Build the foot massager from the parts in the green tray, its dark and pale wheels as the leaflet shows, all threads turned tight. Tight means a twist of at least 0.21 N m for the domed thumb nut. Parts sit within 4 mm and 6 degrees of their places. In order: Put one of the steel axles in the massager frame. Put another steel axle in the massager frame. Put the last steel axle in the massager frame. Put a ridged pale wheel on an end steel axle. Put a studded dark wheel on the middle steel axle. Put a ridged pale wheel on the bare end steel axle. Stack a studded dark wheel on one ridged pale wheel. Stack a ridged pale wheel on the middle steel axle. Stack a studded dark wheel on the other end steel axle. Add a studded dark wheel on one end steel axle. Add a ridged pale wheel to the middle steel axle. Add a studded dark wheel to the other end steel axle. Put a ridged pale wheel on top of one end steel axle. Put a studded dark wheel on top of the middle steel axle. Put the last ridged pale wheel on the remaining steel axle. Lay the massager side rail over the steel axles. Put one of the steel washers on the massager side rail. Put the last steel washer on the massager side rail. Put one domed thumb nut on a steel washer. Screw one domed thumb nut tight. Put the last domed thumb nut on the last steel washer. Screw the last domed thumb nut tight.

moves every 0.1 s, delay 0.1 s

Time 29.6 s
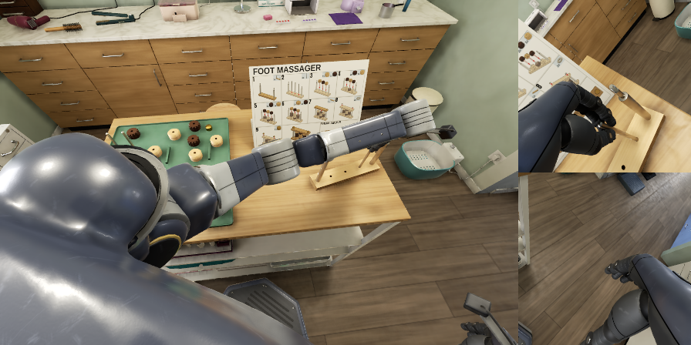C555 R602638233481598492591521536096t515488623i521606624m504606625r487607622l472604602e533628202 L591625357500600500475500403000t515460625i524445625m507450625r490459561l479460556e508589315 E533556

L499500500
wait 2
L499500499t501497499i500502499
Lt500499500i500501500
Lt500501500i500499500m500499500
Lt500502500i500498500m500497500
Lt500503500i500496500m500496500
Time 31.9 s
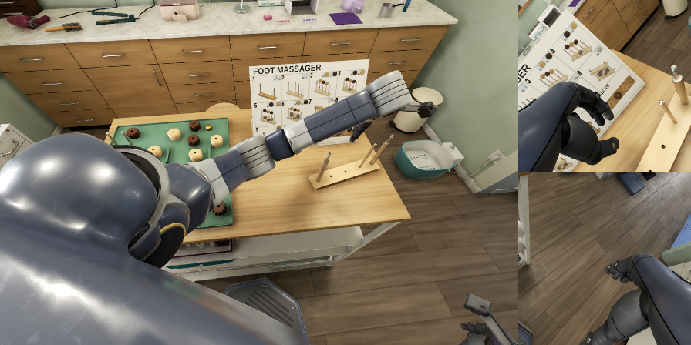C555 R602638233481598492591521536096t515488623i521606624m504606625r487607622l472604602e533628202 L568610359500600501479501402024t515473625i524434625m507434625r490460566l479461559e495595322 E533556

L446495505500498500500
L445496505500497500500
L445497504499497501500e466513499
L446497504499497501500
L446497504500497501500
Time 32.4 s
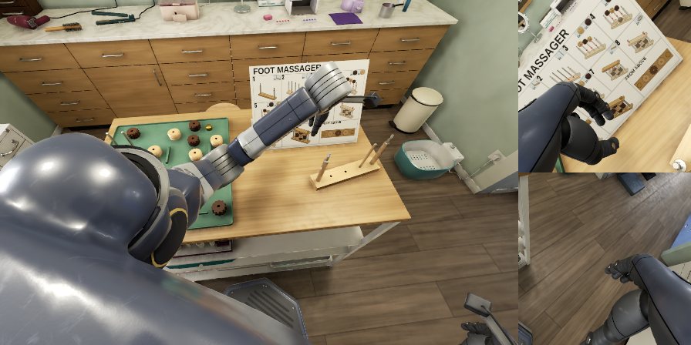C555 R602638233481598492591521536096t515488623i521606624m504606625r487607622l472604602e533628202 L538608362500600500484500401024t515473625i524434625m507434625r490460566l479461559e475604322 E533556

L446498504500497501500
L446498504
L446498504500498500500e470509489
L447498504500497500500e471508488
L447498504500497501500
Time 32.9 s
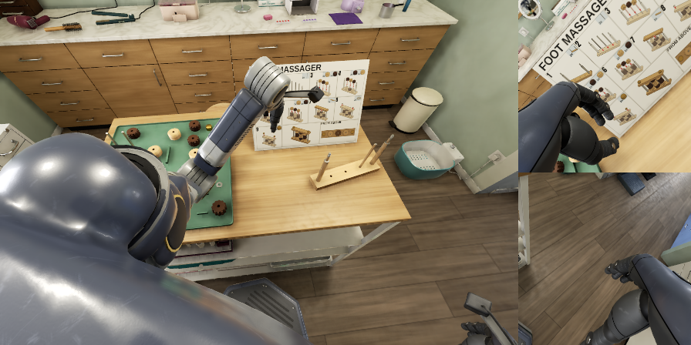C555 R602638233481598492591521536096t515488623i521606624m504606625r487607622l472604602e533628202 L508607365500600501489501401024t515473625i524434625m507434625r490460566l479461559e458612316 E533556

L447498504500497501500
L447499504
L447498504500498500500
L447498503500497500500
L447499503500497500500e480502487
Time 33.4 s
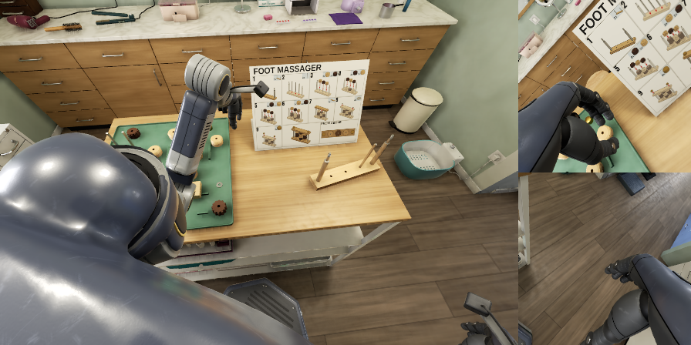C555 R603638233481598492591521536096t515488623i521606624m504606625r487607622l472604602e534628202 L478606367500600501493501400024t515473625i524434625m507434625r490460566l479461559e445616307 E533556

L447499503500497501500e480500488
L446498503500497501500
L447499502500497500500
L447499502500497500500
L447499501
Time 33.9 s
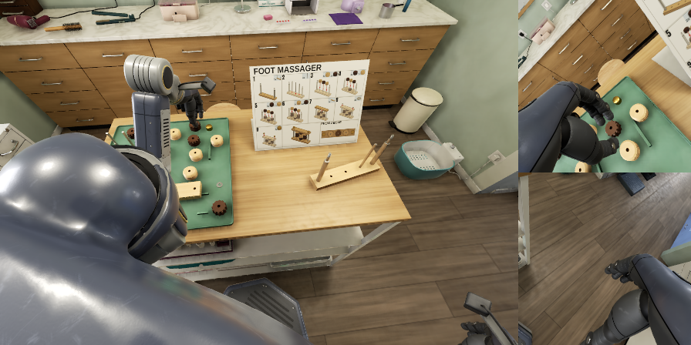C555 R603638233481598492591521536096t515488623i521606624m504606625r487607622l472604602e534628202 L448606369500600500499500400024t515473625i524434625m507434625r490460566l479461559e436617300 E533556

L447500501500498500500
L447500500500497500500
L447500500500497501500e483493494
L447501499500497501500e482492494
L447502498500497500500
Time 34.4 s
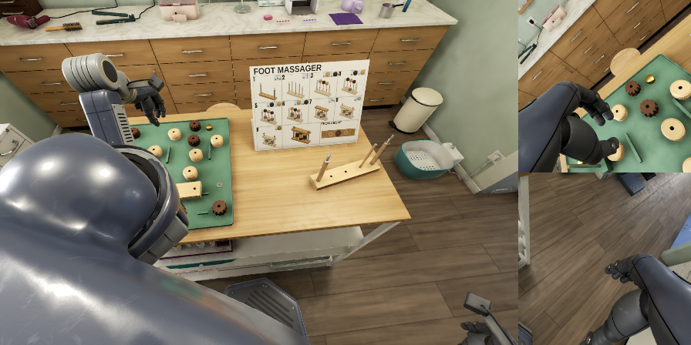C555 R603638233481598492591521536096t515488623i521606624m504606625r487607622l472604602e534629202 L418606370500600500504500400024t515473625i524434625m507434625r490460566l479461559e427614297 E533556

L448502498501497500500
L448502498501497501500
L448505497500497501500
L449507496
L452510496501498500500
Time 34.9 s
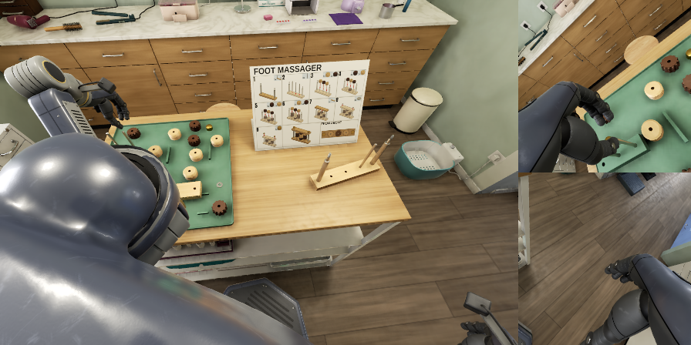C555 R603638233481598492591521536096t515488623i521606624m504606625r487607622l472604602e534628202 L389609370500600500509500400024t515473625i524434625m507434625r490460566l479461559e419609295 E533556

L458512497501497500500
L471510497500498501500
L483506498
L493502499
hold
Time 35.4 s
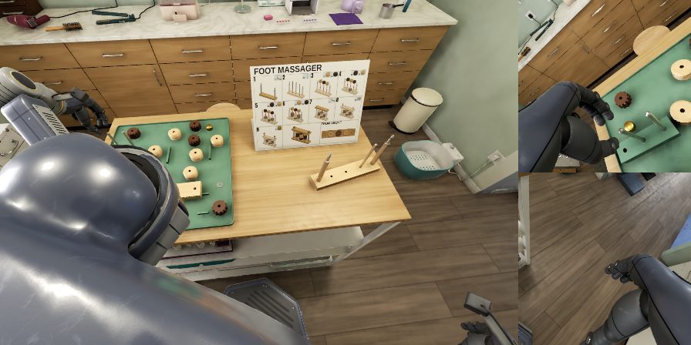C555 R603638233481598492591521536096t515488623i521606624m504606625r487607622l472604602e534629202 L372614369500600500512500401024t515473625i524434625m507434625r490460566l479461559e414605295 E533556

hold
hold
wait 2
L501499498
L502499498
hold
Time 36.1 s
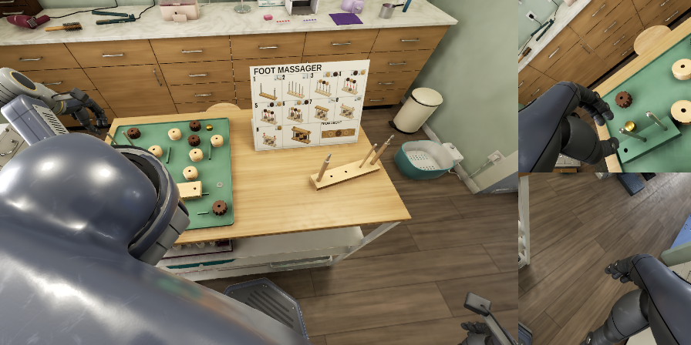C555 R603638233481598492591521536096t515488623i521606624m504606625r487607622l472604602e534629202 L372614369500600500512500401024t515473625i524434625m507434625r490460566l479461559e414605294 E533556

hold
hold
L503503499
L505506499
L506510499e504507494
L505513499
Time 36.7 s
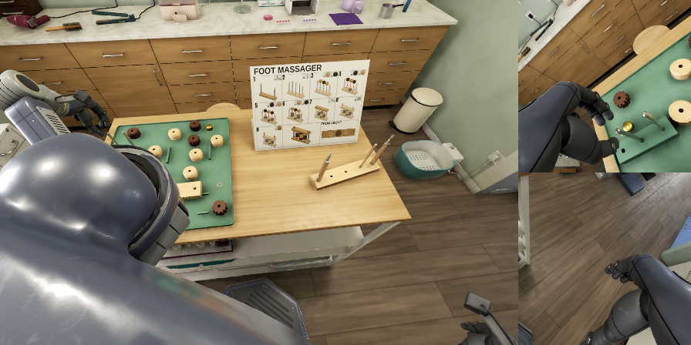C555 R603638233481598492591521536096t515488623i521606624m504606625r487607622l472604602e534629202 L373616369500600500512500401024t515473625i524434625m507434625r490460566l479461559e415606294 E533556

L503515499
L501515499
L500512499
L500509499
hold
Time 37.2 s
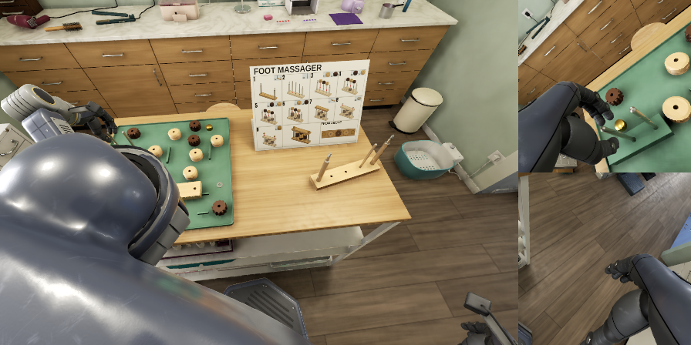C555 R603638233481598492591521536096t515488623i521606624m504606625r487607622l472604602e534629202 L374624369500600500512500401024t515473625i524434625m507434625r490460566l479461559e418610292 E533556

hold
Lt500495500i500504500m500504500
Lt500494500i500505500m500505500
Lt500494500i500505500m500505500
Lt500494500i500506500m500505500
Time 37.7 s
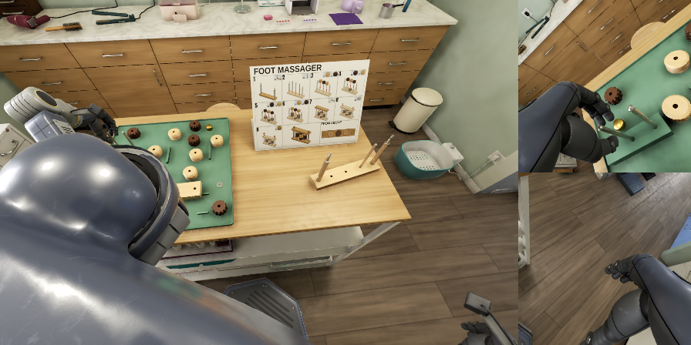C555 R603638233481598492591521536096t515488623i521606624m504606625r487607622l472604602e534629202 L374625369500600500512500401017t515469625i524437626m507437625r490460566l479461559e418610292 E533556

Lt500495500i500505500m500505500
Lt500495500i500506500m500505500
Lt500494500i499506500m500505500
Lt500494500i499506500m500505500
Lt500498500i500505500m500505500
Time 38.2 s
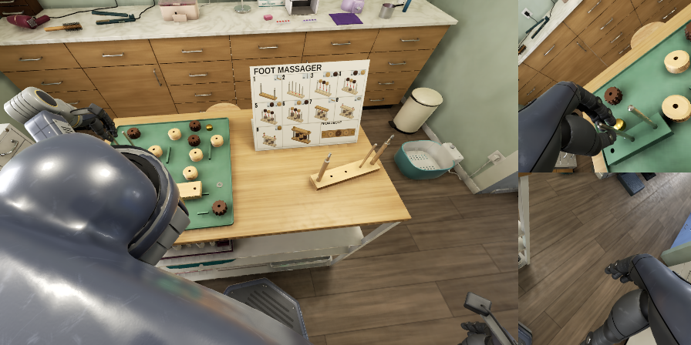C555 R603638233481598492591521536096t515488623i521606624m504606625r487607622l472604602e534629202 L374625369500600500512500401002t515462625i524445626m507444626r490460566l479461559e418610292 E533556

Lt500495498i499502499m499502499r500500499l500500499
Li499501498r500500498l500500498
Lr500500497
Ll500499498
hold
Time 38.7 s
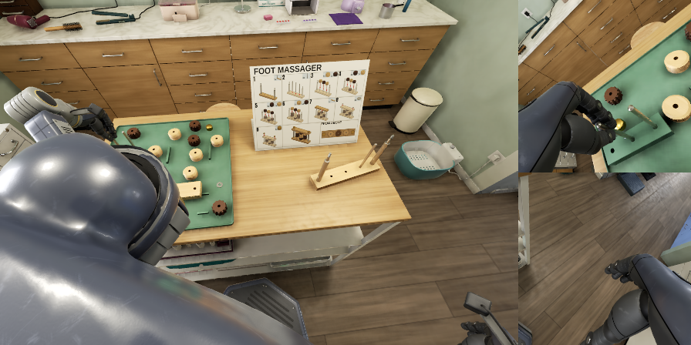C555 R603638233481598492591521536096t515488623i521606624m504606625r487607622l472604602e534628202 L374625369500600500512500401000t515460625i523447626m506445626r490460564l479461558e418610292 E533556

L501493498
L501486498i500502500r500499499l500500499
L501479498
L505475496
L516477490
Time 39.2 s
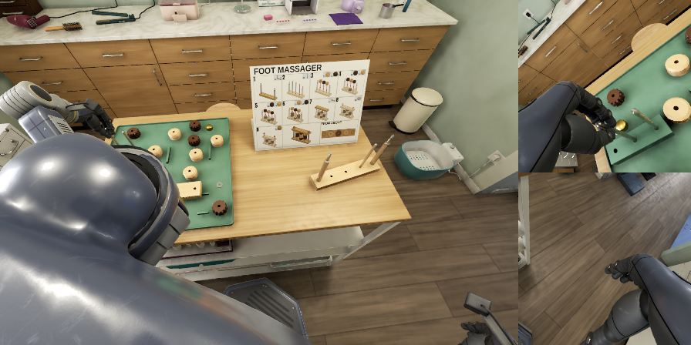C555 R603638233481598492591521536096t515488623i521606624m504606625r487607622l472604602e534629202 L374621369500600500512500401000t515460624i524446625m506445626r490459562l479460556e417608292 E533556

L527481484500502500500
L538485484500503500500
L547488488500503500500e513513494
L552492493500503499500e514512496
L552495497500503499500
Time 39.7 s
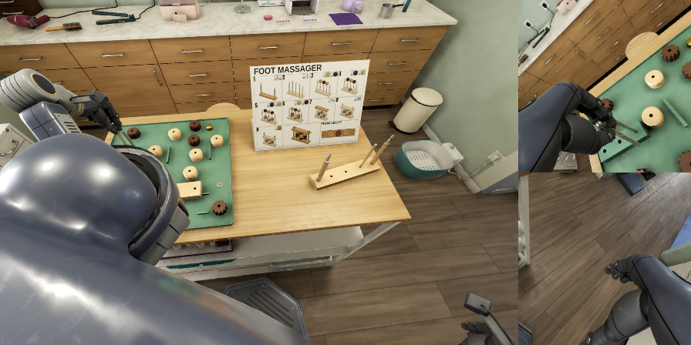C555 R603638233481598492591521536096t515488623i521606624m504606625r487607622l472604602e534629202 L391610363499600501508501400000t515460624i524447626m506445626r490459562l478460556e421613291 E533556

L552496500499503499500
L552496502499503499500
L552496502500503500500
L552496502500503500500
L552496502
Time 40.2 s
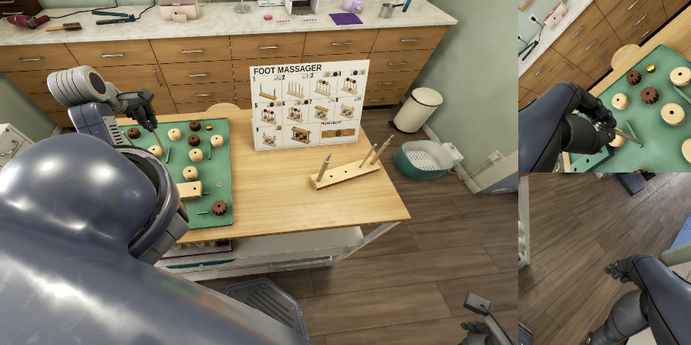C555 R603638233481598492591521536096t515488623i521606624m504606625r487607622l472604602e534628202 L420608363499600500503500400000t515460624i524447626m506445626r490459562l478460556e429618292 E533556

L552496501500503499500e510502507
L552496499500503500500e509501508
L551497498500503500500
L552497498500503499500
L552497498500503499500
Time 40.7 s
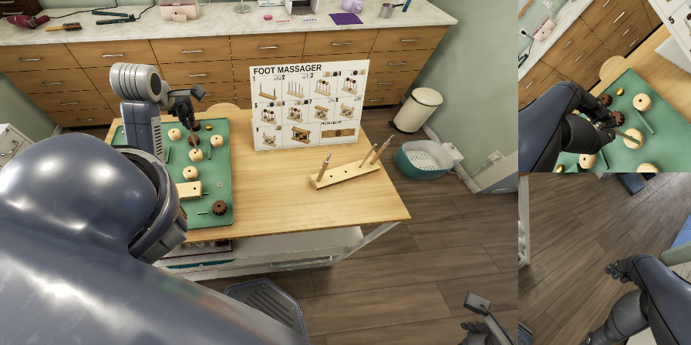C555 R603638233481598492591521536096t515488623i521606624m504606625r487607622l472604602e534628202 L446607364499600500499500400000t515460624i524447626m506445626r490459562l478460556e436619297 E533556

L551498497500503500500
L551499496500503500500
L551499495500503499500
L551499495500503499500e514494516
L551499495500503500500
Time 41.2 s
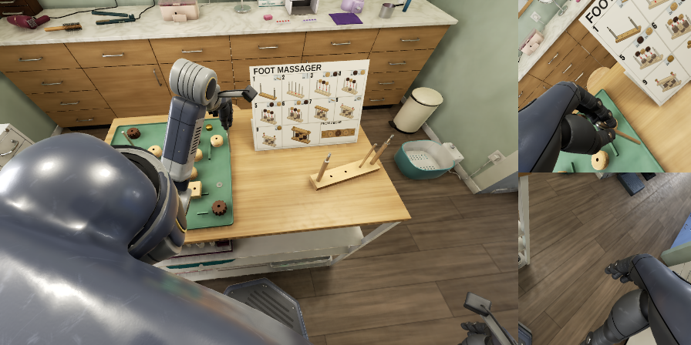C555 R603638233481598492591521536096t515488623i521606624m504606625r487607622l472604602e534628202 L478606363500600500492500400000t515460624i524447626m506445626r490459562l478460556e444618305 E533556

L551499494500503500500
L551500494
L551500494501503499500
L551500494501503499500
L551500494500503500500e526488516
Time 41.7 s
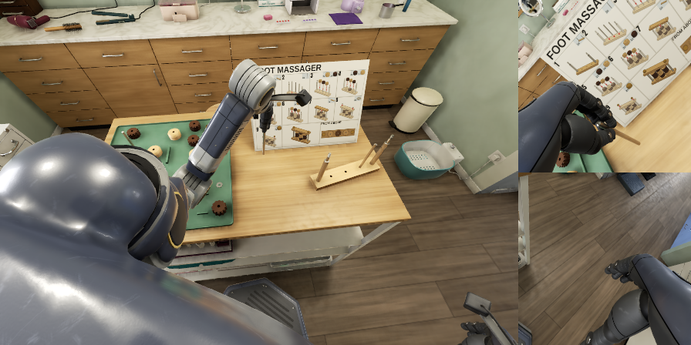C555 R602638233481598492591521536096t515488623i521606624m504606625r487607622l472604602e533628202 L506607361500600500487500401000t515460624i524447626m506445626r490459562l478460556e456613314 E533556

L551501494500503500500e527487515
L551501494500503499500e529488511
L551502494500503499500
L550502494501503500500
L550503494501503500500
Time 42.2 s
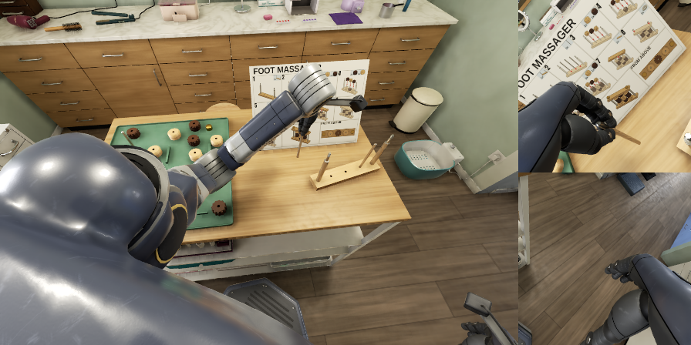C555 R602638233481598492591521536096t515488623i521606624m504606625r487607622l472604602e533628202 L535607358500600500482500402000t515460624i524447626m506445626r490459562l478460556e472606321 E533556

L550504494500503499500
L550507493500503499500
L549509493e530486498
L544512494500502499500e526487497
L538514496500503499500
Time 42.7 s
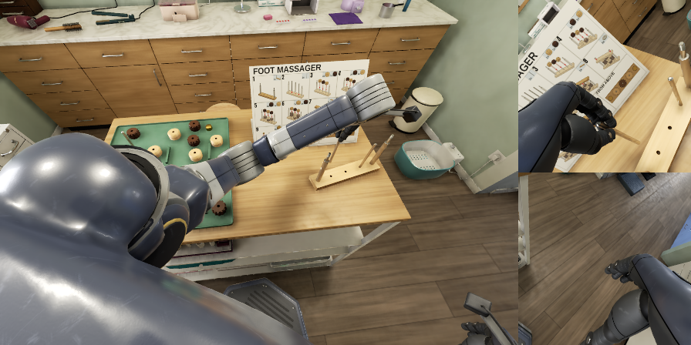C555 R602638233481598492591521536096t515488623i521606624m504606625r487607622l472604602e533628202 L564611355499600500477500403000t515460624i524447626m506445626r490459562l478460556e490599321 E533556

L527511497
L515507498
L505503499
hold
hold
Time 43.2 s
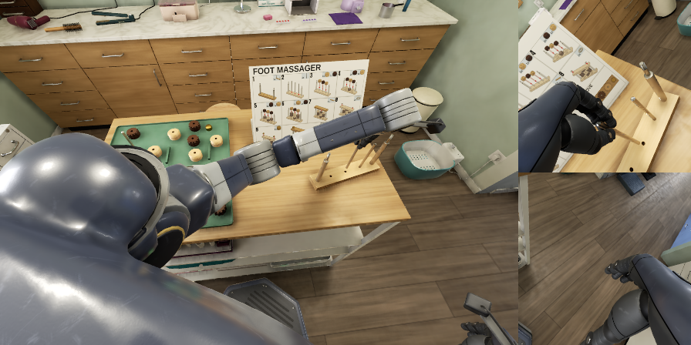C555 R602638233481598492591521536096t515488623i521606624m504606625r487607622l472604602e533628202 L577617354500600500475500403000t515460624i524447626m506445626r490459562l478460556e498596319 E533556

hold
hold
L498499500
hold
L498500500
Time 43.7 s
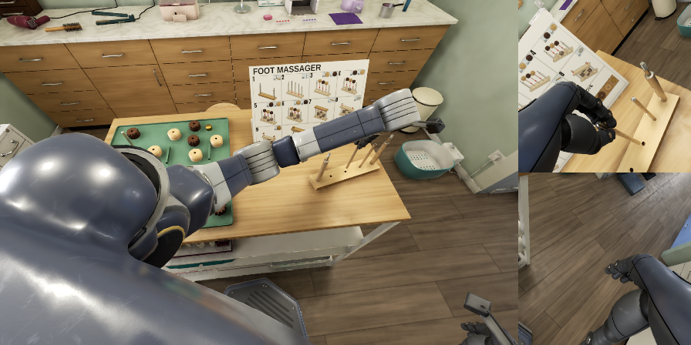C555 R602638233481598492591521536096t515488623i521606624m504606625r487607622l472604602e533628202 L577617354500600500475500403000t515460624i524447626m506445626r490459562l478460556e498596319 E533556

hold
hold
hold
L501502497
L503506495
